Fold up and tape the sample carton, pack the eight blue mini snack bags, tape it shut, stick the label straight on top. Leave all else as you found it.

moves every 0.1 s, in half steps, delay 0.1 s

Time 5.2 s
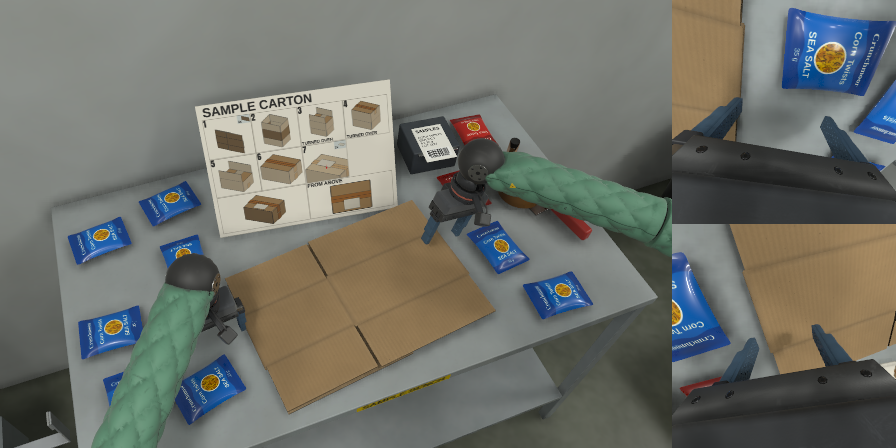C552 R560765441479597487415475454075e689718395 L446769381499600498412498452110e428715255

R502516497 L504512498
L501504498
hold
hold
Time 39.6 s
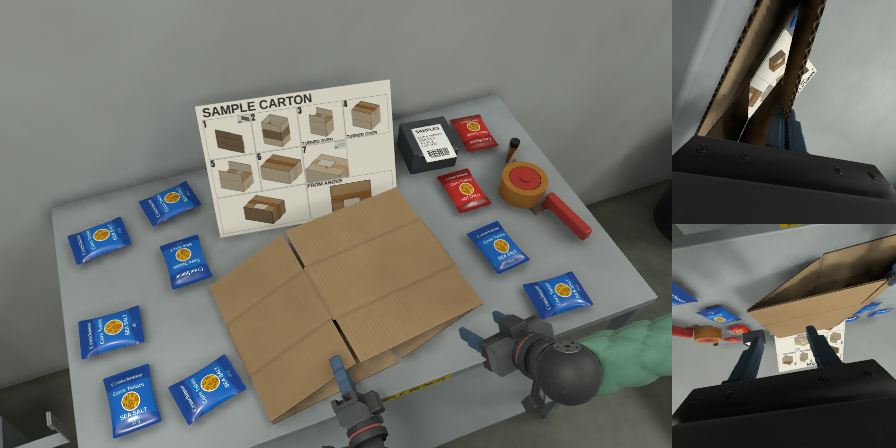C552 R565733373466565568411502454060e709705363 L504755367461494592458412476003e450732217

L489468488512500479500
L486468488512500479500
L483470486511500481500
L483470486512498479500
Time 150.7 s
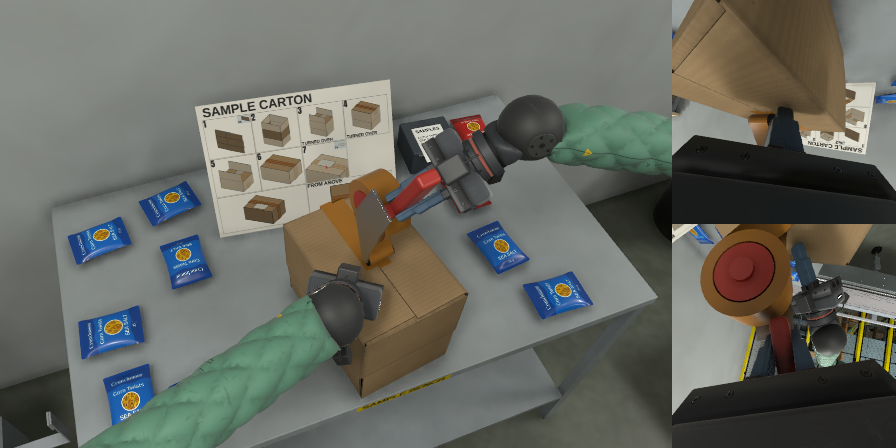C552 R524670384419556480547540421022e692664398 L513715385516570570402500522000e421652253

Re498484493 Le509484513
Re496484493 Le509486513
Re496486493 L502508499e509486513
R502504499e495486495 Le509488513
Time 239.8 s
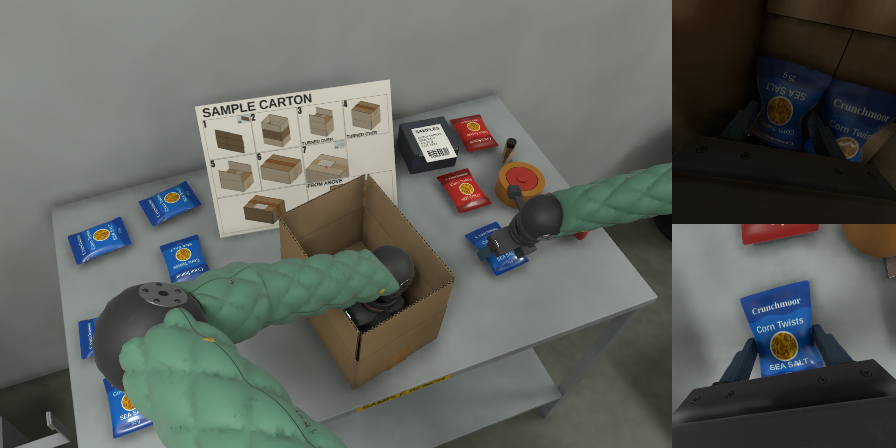C552 R596775442484594531589501545076e702647397 L515770382481597489582522553070e456641317

hold
R501496496500500500496
hold
R499496498500500500496
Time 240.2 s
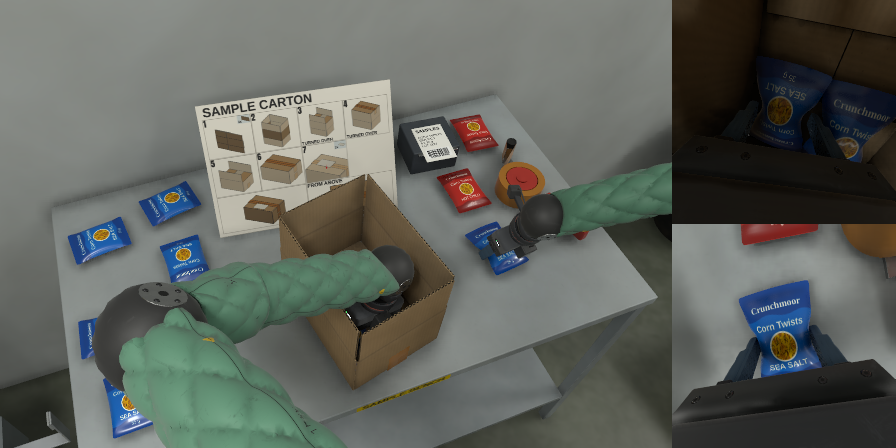C552 R596775442484594531589501545068e703647397 L515770382481597489582522553070e456641317

hold
R499496498501500498496
hold
R499498496500500500496
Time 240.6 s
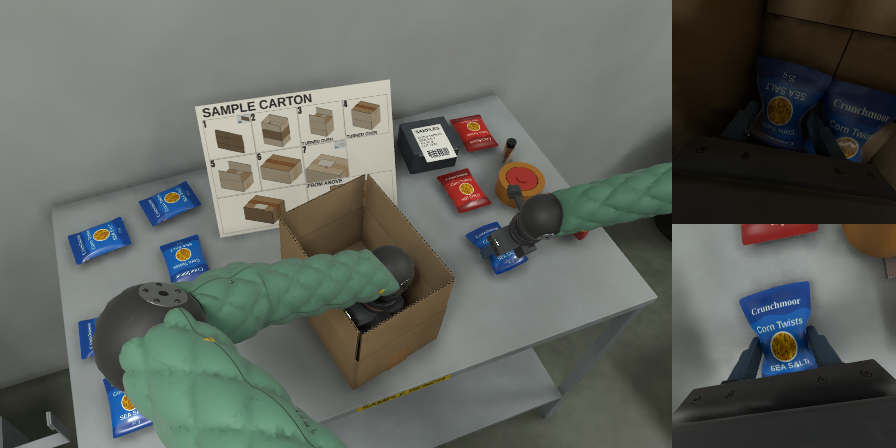C552 R596775442484594531589500545061e702647397 L515770382481597489582522553070e456641317

hold
R501496498500500500496
hold
R499496498500500500496
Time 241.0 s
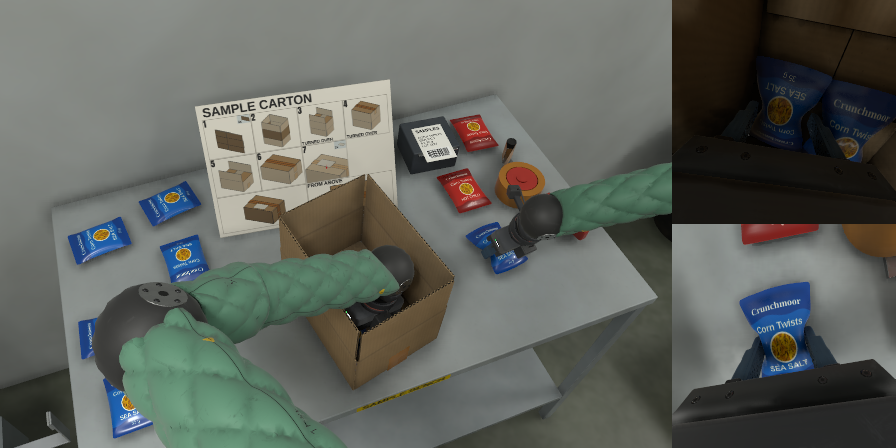C552 R596775442484594531589500545054e702647397 L515770382481597489582522553070e456641317

R499498496
R499498496502500501496
hold
R501498498500500500496
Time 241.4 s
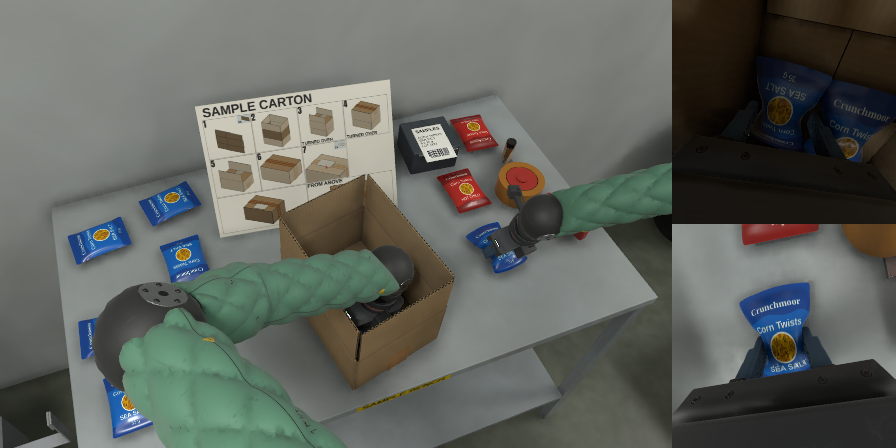C552 R596775442484593532589500545047e703647396 L515770382481597489582522553070e456641317

hold
R499496498500500500496
hold
R499498498501500498497
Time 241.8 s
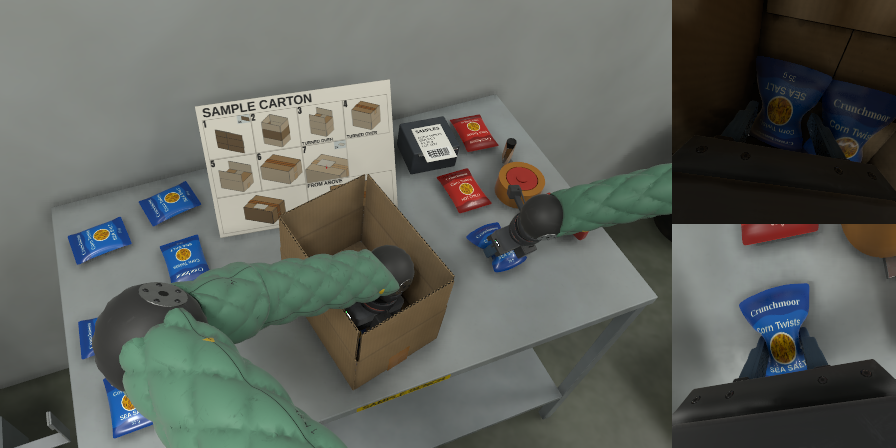C552 R596775442484594531589501545041e703647397 L515770382481597489582522553070e456641317

hold
hold
R501496496
hold
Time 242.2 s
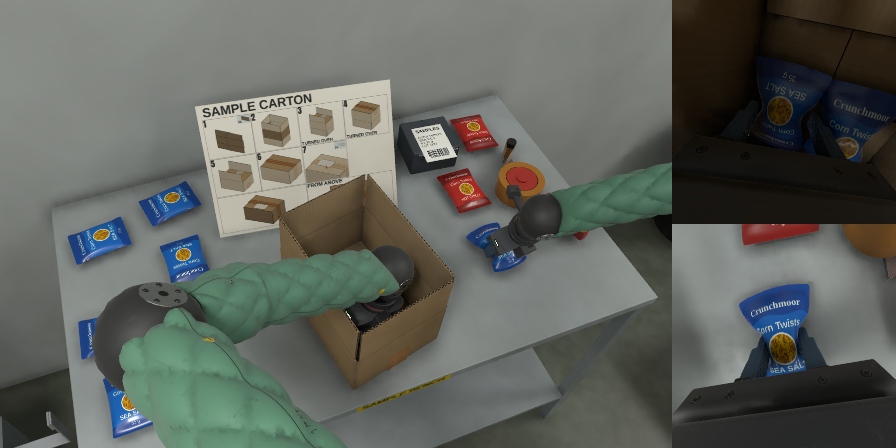C552 R596775442484594531589500545039e702647397 L515770382481597489582522553070e456641317

hold
hold
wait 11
R501498498500500500497 L500486500
R501498498500500500496 L499470502
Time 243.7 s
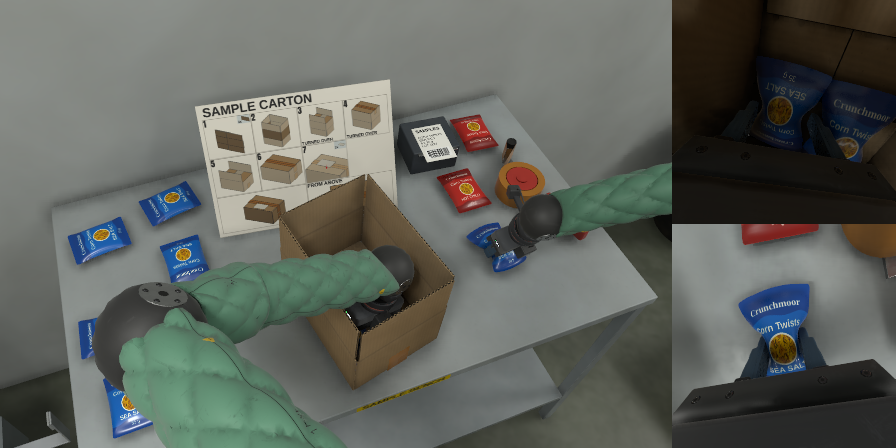C552 R596775442484594531589500545039e702647397 L515770382481597489582522553070e456640317

R499498498500500500509 L501452504
R499494498500500500497 L503440505
R499484498 L502424509
R501470498500500500497e492488506 L502412509e497456505
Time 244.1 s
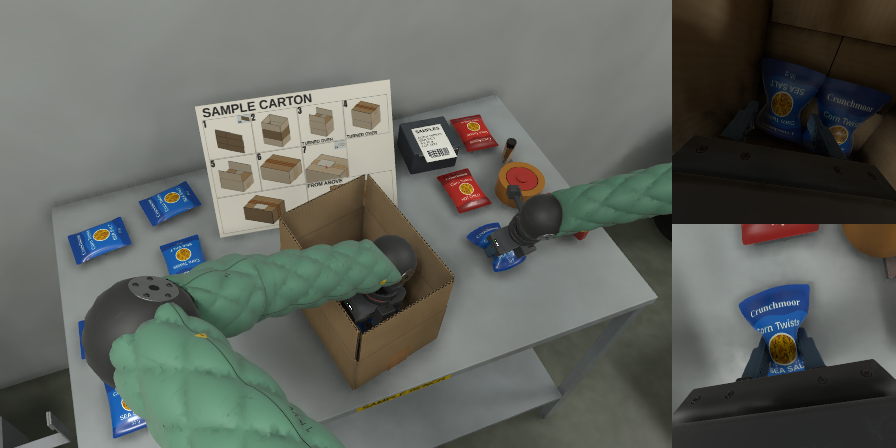C552 R596774442484594531589500545034e703647397 L515760384481598489582522553070e454634316

R499454498500500500497e496478507 L502406509e495450505
R495438497e498472508 L504400507e495450503
R484426491502498499500e494470509 L503402503e494454500
R472412490503498497500e484464512 L501400502
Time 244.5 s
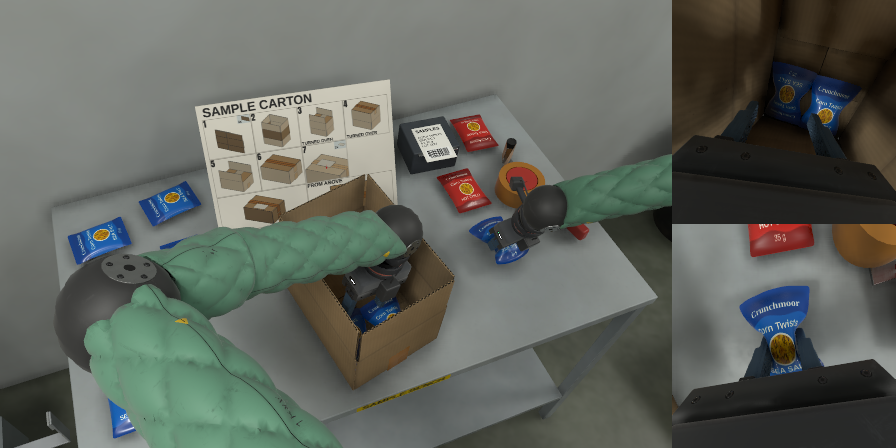C552 R596765442484594531589500545032e705640397 L516741386481598489582522553070e451621315

R462412486502498494500e475466516 L500404500
R458412487502498494500e469466516 L498404499500500500504
R456414486503498495500e464468517 L496404499
R456412486503498495500e460464516 L488404497500500500505
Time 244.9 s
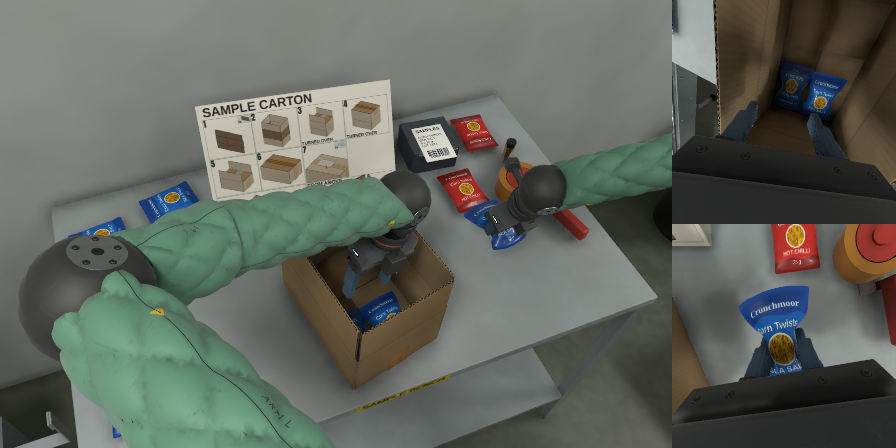C552 R588747440486594533588497547032e702632400 L516721387481598489582522553070e448610312

R454416486502498494500e456468517 L471418486502502501500
R450412487503498495500e452466516 L447428480504502499505
R449418482504498493500e450470516 L427456470506504500500
R447418480504498493500e448468515 L415472469509504498505
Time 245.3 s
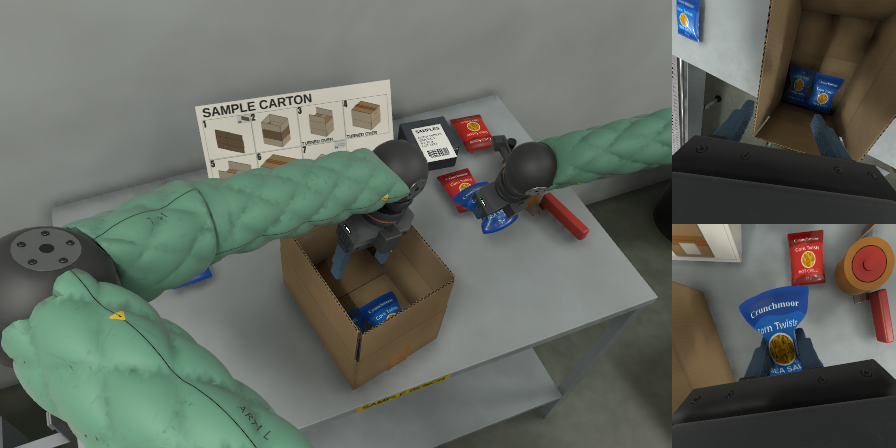C552 R579730438489593535587492548031e696623403 L509706384481598492582521553080e440601301

R446430477502498494500e442474516 L413496468509504498500
R438432477502498494500 L410502472509504498505
R428436477503498495500 L412510472508504500500
R423442477503498495500 L412510472508502500505e467512437
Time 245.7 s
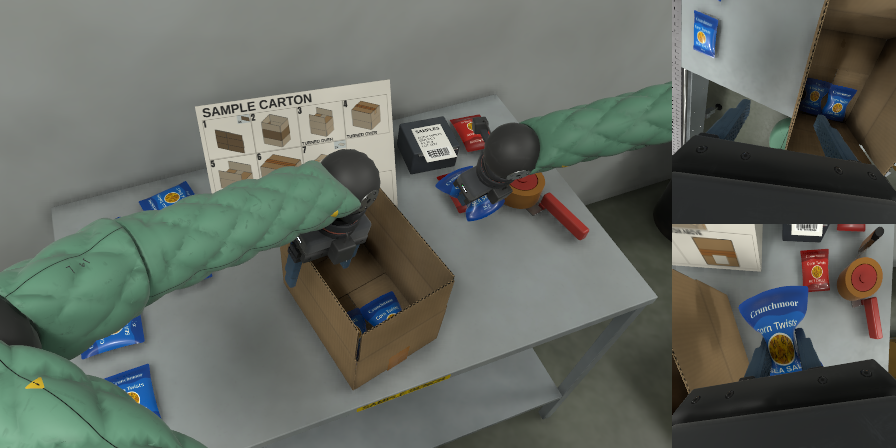C552 R566716434493593536586488549031e685617405 L491705379482598498584516551090e430602285

R420450474503498495500 L413514469506504500500e469512438
R420458473503498495500 L416512467508504500505e471512436
R420466474503498495500 L418514468509504498500e474516435
R420474474503498495500 L418518468509504498504e477518438
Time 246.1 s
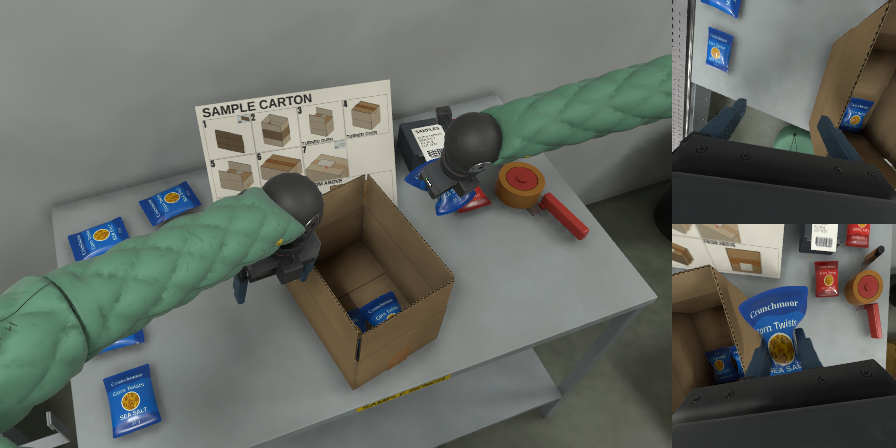C552 R550706429496592539585483550031e668613407 L472708373482598504586513550100e423604269

R417474476 L417520471508504500500
R417476476503498497500 L418524472508504500503
R417494476503498495500 L421534471508504500500
R419504478503498495500 L422534473510502501500
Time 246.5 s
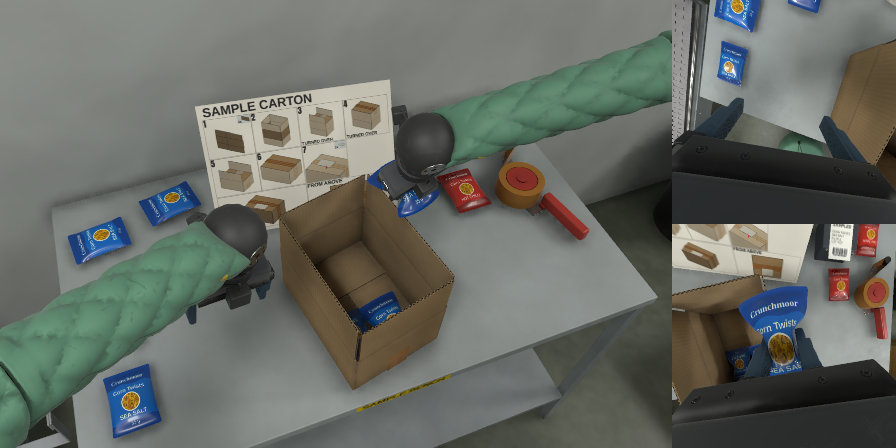C552 R532702424498592540584479551031e649612407 L455714366484598510587509548107e419608254

R427532478e400530486 L424544474510502501500e491524463
R445554481502498499500 L430548475509504498503
R467576485 L435552479509504498500
R486584492 L437556479508504500500
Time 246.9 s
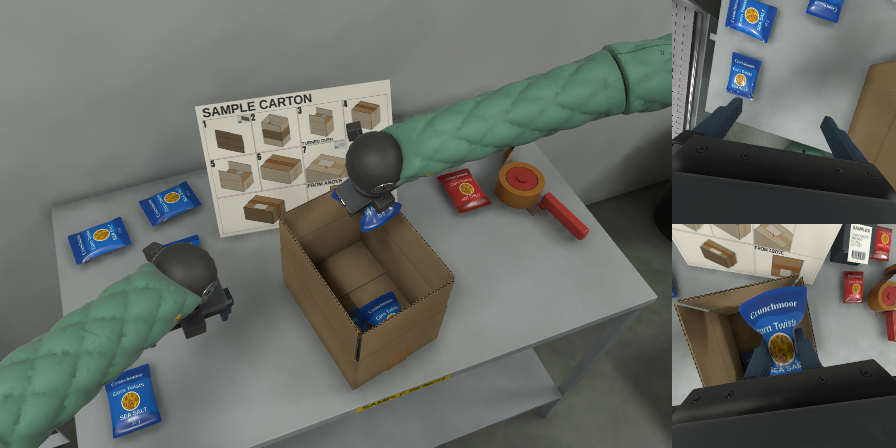C552 R517711420501591542583476551031e634618404 L439724362485597517588505546110e417612243

R500590500500500500500 L443562481508504500500
R504592499 L447564482510504501500e501528498
R504590501 L447566480511504499500
R504590501e469562483 L444566477509504498500
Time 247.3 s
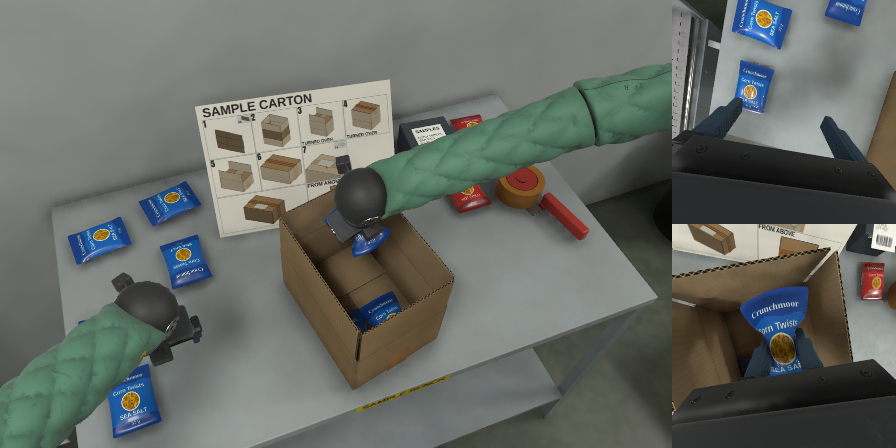C552 R516730420501591541582476551031e630630402 L427737358486596524590502544110e416617239

R505590503e470562482 L440568478508504500500
R505588505e472562482 L443562481508504500500
R504590507e471568478 L451554483508504500500
R504594507e469572475 L460546481506502500500
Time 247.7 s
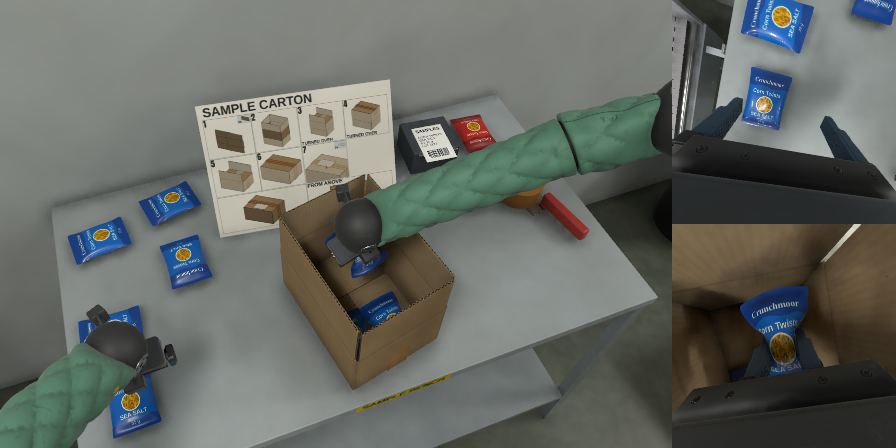C552 R516749421501591541582476551031e627641399 L414752354488595529591499541110e416623236

R502576507e469560475 L474528489506502500500
R505564503e471554476 L484524490
R505546503e477542479 L493510496
R507532504
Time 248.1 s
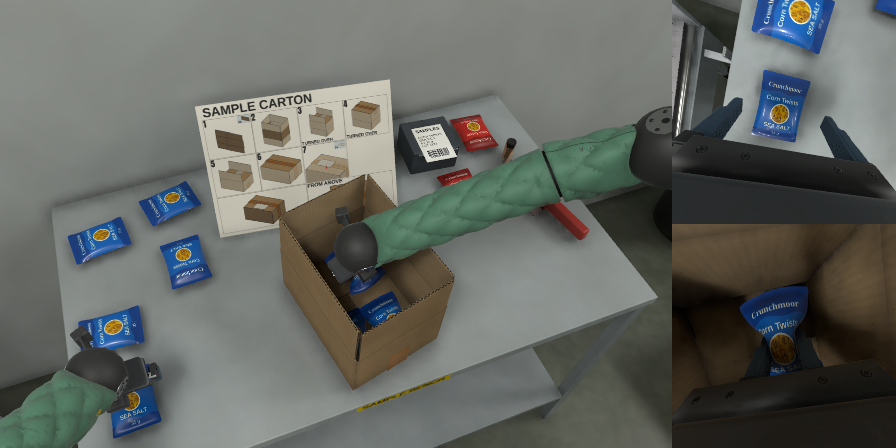C552 R517765422501591541582476551031e624650396 L408759352489594533592497540110e417625236

R504516501
hold
R501496498
hold
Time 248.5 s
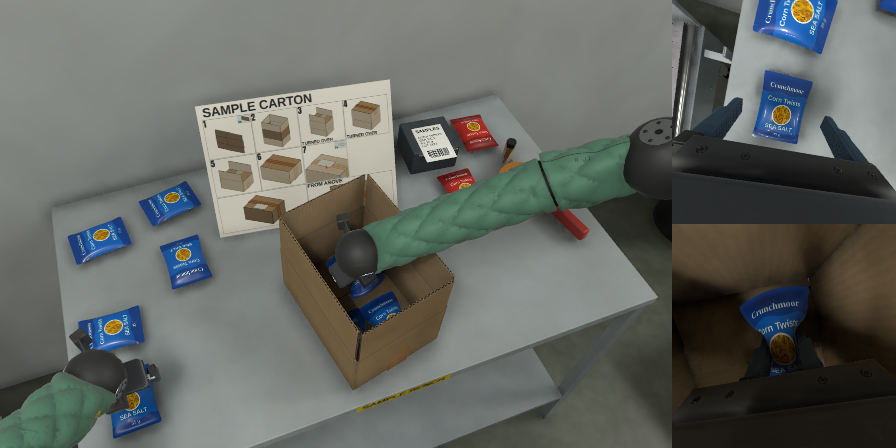C552 R517769423501591542582476551031e624651396 L408759352489594533592497540110e417625236

L503496497
hold
R504496499 L505494497
R506496500 L507494498
hold
R504496499
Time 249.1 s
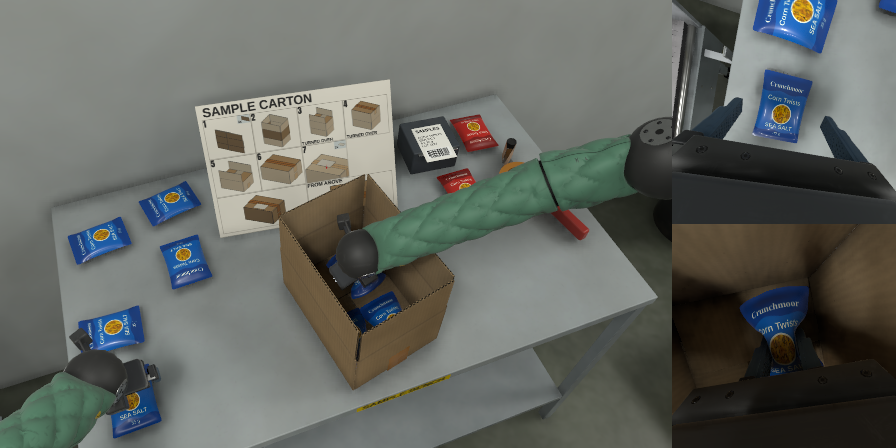C552 R518769423501591542582476551031e624651396 L409759352489594533592497540110e417625236

hold
hold
R502498499500500500496 L504502499
R502500501500500500538 L504510501
L504520501
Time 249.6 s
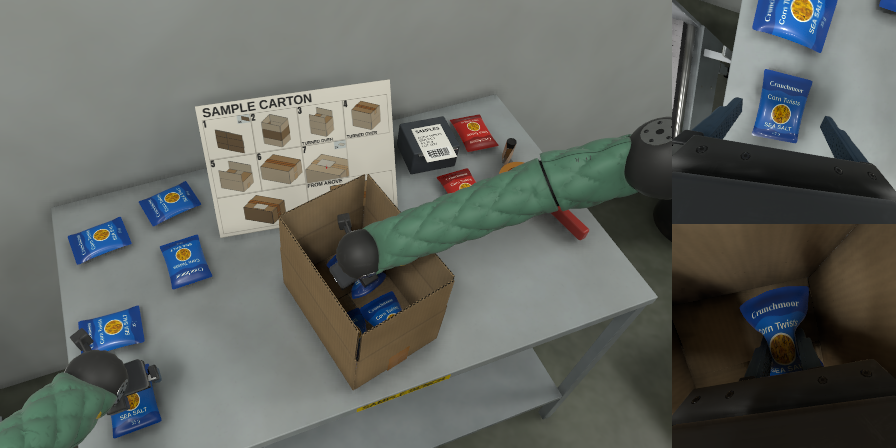C552 R518769423501591542582476551029e624652396 L409760352489594533592497540110e417626237

L502526501500500500496
L502536501
L504542501e509528544
L504540501e509526544
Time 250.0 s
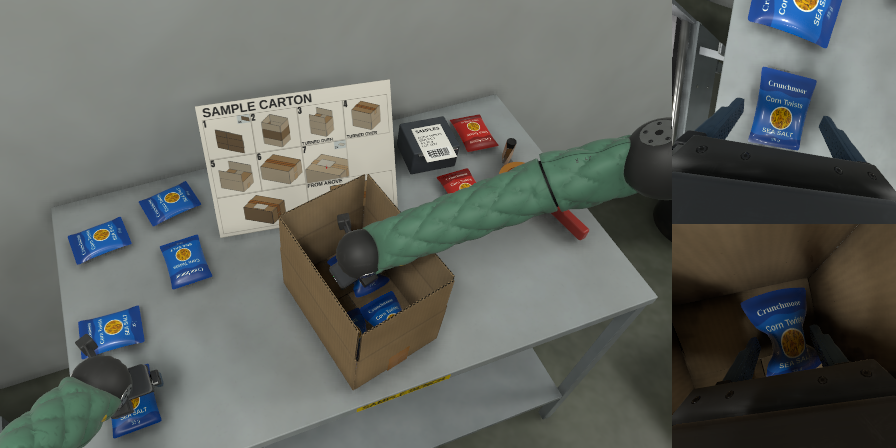C552 R518769423501591542582476551069e624652396 L409768352489594532592497540106e418630241

L502530499e509524537
L502522499e508522531
L504514499e509518529
L504506499502500501503e506514524
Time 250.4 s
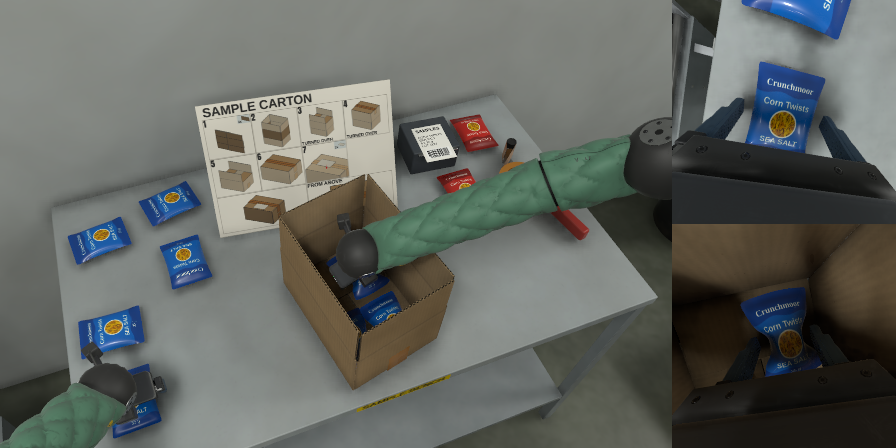C552 R518769423501591541582476551069e624652396 L409774353489594532592497540106e418632244

hold
hold
L502494499499500502496
hold
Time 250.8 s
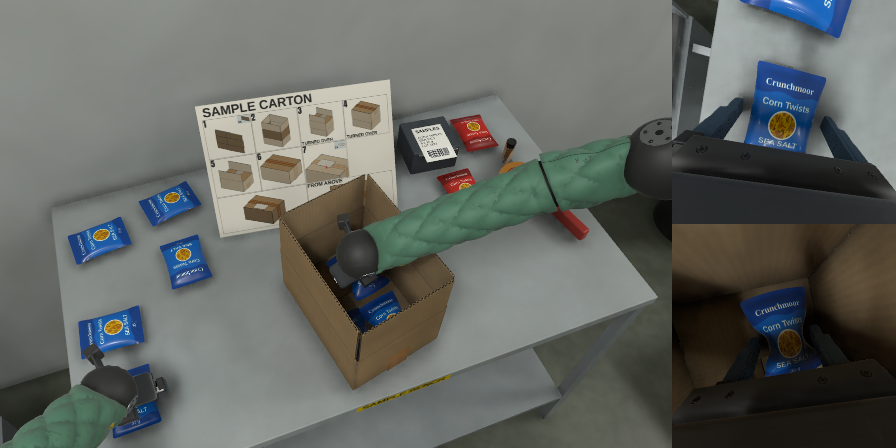C552 R518769423501591542582476551069e624652396 L409774353488594533592497540109e418632244

hold
L505496497500500500496
hold
hold
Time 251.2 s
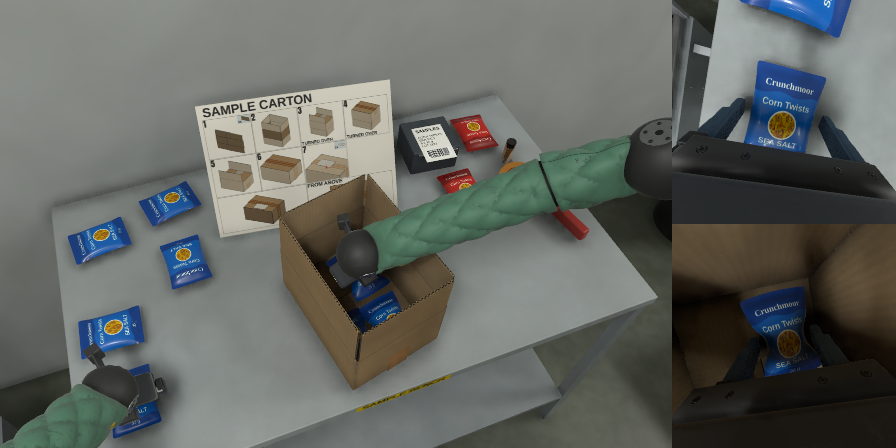C552 R518769423501591542582476551069e624652396 L409774353488594533592497540104e418632244

L502496499500500500496
hold
L502496499500500500496
hold
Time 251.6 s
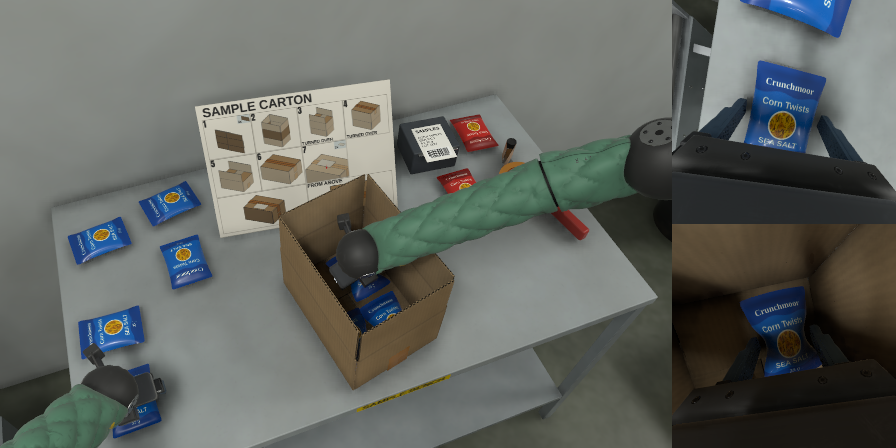C552 R518769423501591542582476551069e624652396 L409774353489594533592497540096e418632244

L503496497500500500496
hold
L504496499500500500496
L504496499
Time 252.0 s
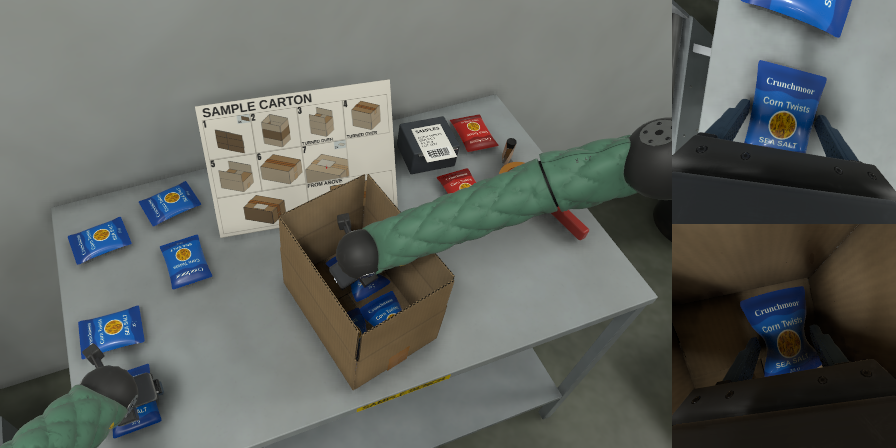C552 R518769423501591542582476551069e624652396 L409774353489594533592497540088e418632244

L504496499500500500496
L503496497
L502496499499500502496
hold
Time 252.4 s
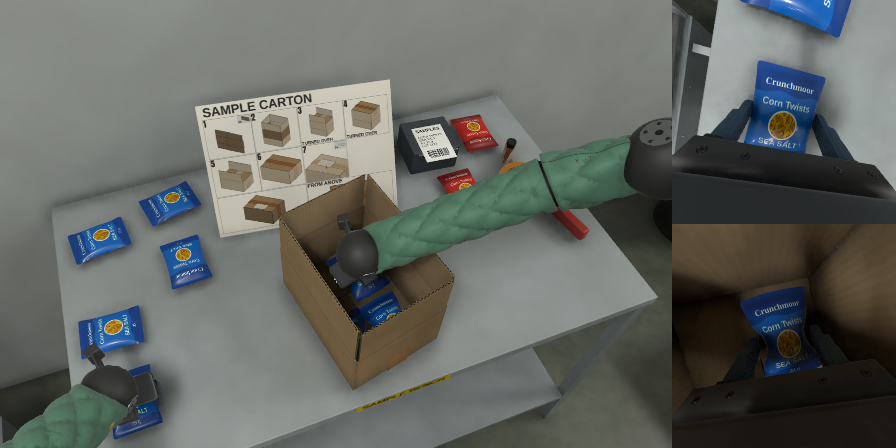C552 R518769423501591542582476551069e624652396 L409774353488594533592497540080e418632244

L504496499500500500496
hold
L503496497500500500496
hold
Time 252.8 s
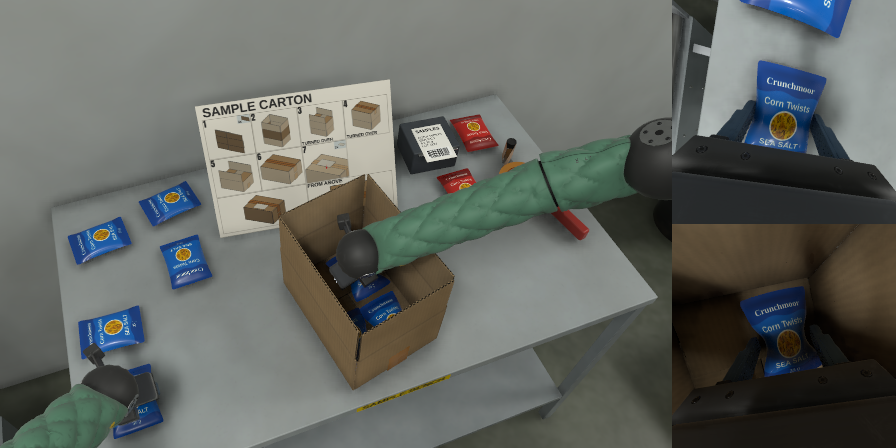C552 R518769423501591542582476551069e624652396 L409774353489594533592497540072e418632244

L503496497500500500496
L504496499
L504496499500500500496
hold
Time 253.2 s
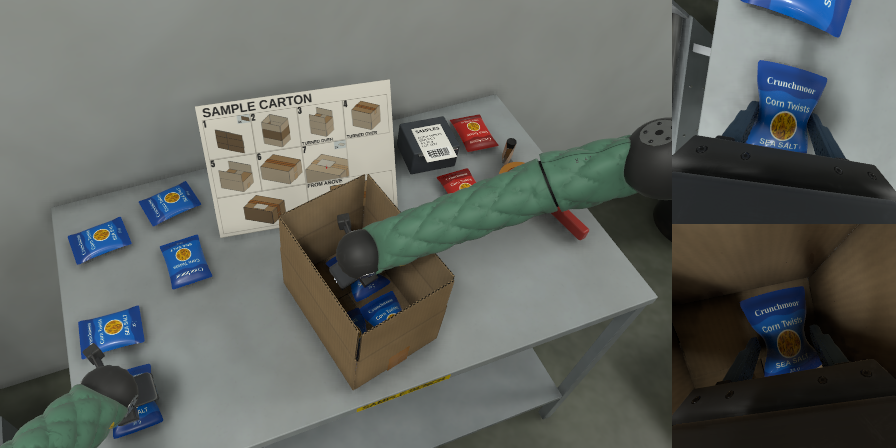C552 R518769423501591542582476551069e624652396 L409774353489594533592497540065e418632244

L503496497500500500496
hold
L502496499500500500496
hold
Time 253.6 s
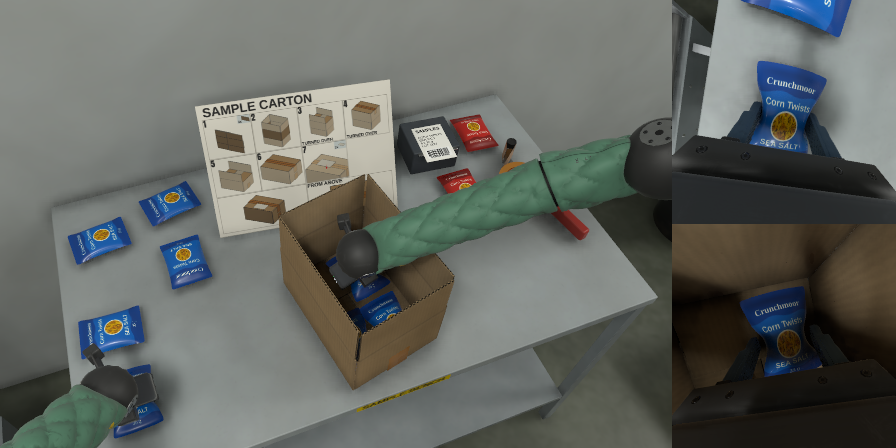C552 R518769423501591542582476551069e624652396 L409774352489594533592497540058e418632244

L502496499499500502496
hold
L505496497500500500496
hold
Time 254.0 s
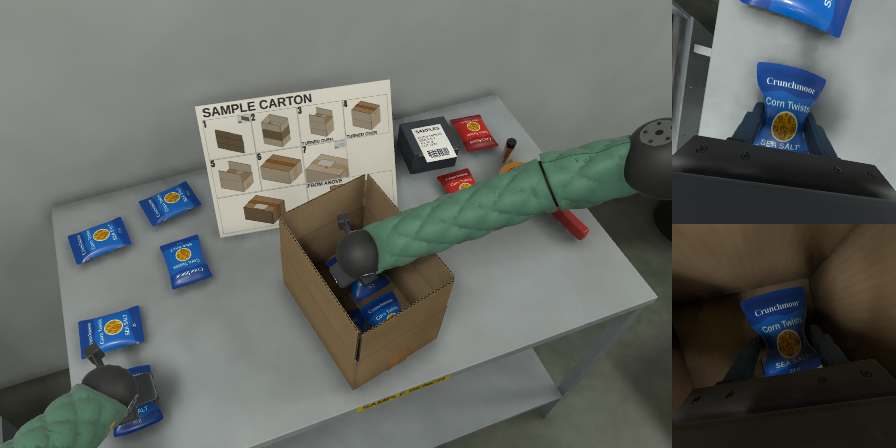C552 R518769423501591542582476551069e624652396 L409774353488594533592497540051e418632244

L502496499500500500496
hold
L504496499500500500496
hold
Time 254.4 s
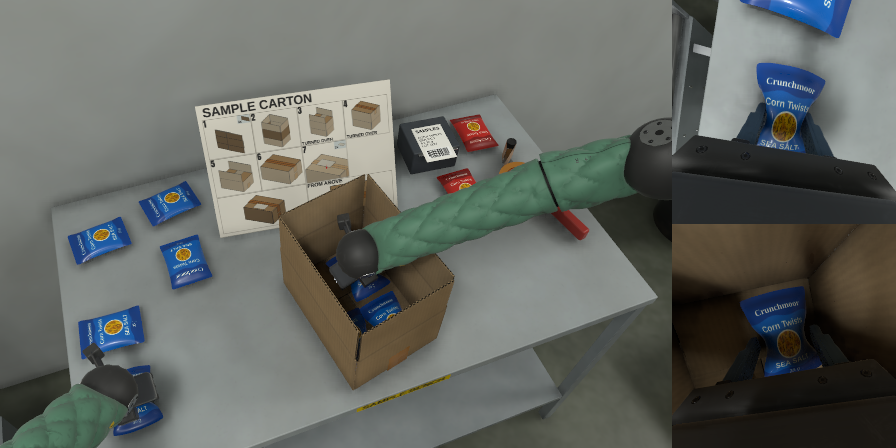C552 R518769423501591542582476551069e624652396 L409774353489594533592497540045e418632244

L503496497500500500496
hold
L502498499500500500496
hold
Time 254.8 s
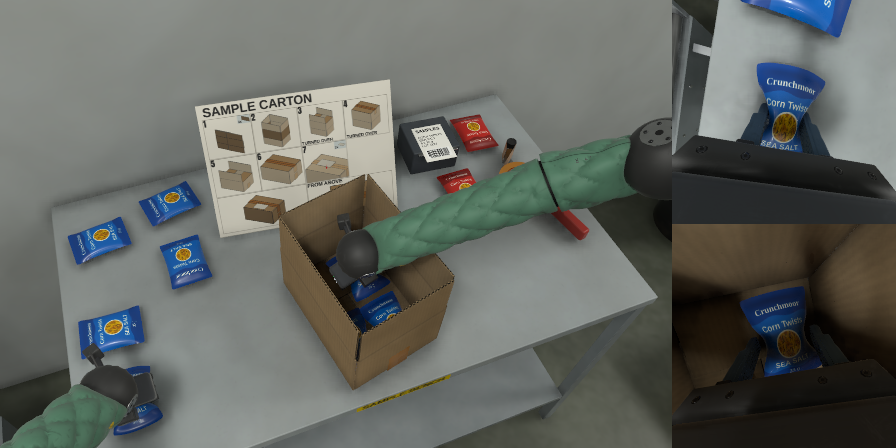C552 R518769423501591542582476551069e624652396 L409774353489594533592497540039e418632244

hold
hold
R501484496
R502468494 L503494497
R500450494 L505484497
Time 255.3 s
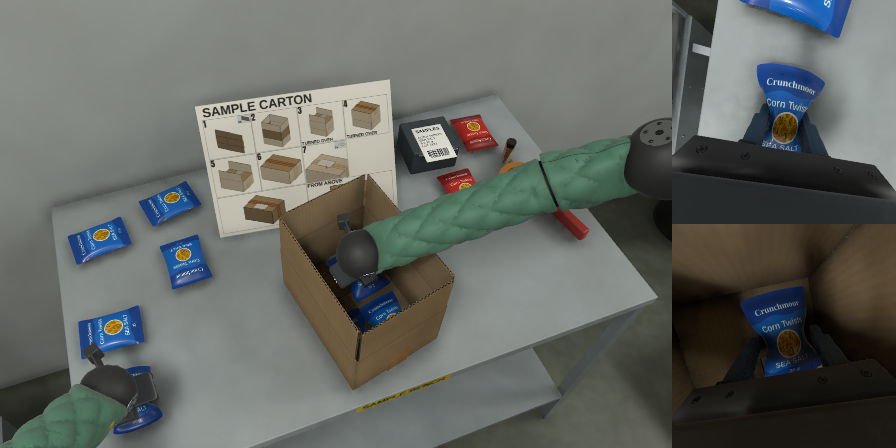C552 R517768423501591542582476551069e625650396 L409774353489594533592497540038e418632244

R500438492 L504470499
R499420489e495462509 L506452500
R499408489e497452510 L508436500499500502497
R501402490e499452510 L521424506499498504496
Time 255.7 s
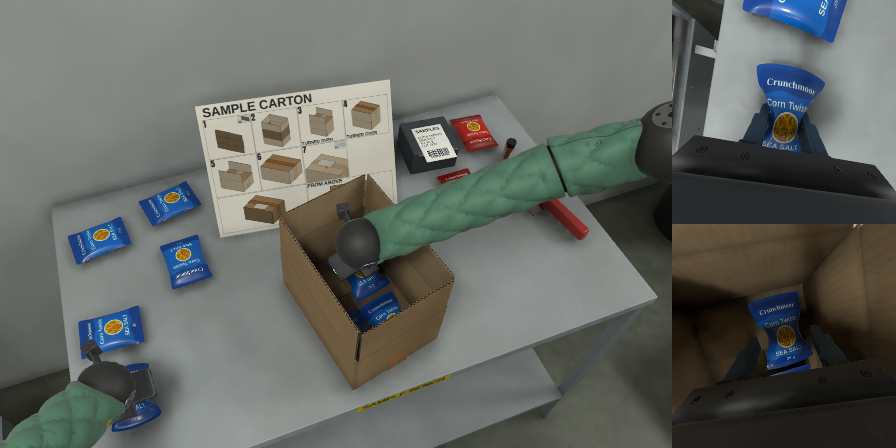C552 R517754421501591542582476551069e627641400 L409768353489594533592497540038e417628240

R502404492e502456509 L537418516499496504509
R503406497e500458508 L548418521497496503500
R501406496e498458506 L547418525497498503497
R502404494e498456506 L549418527497498505497
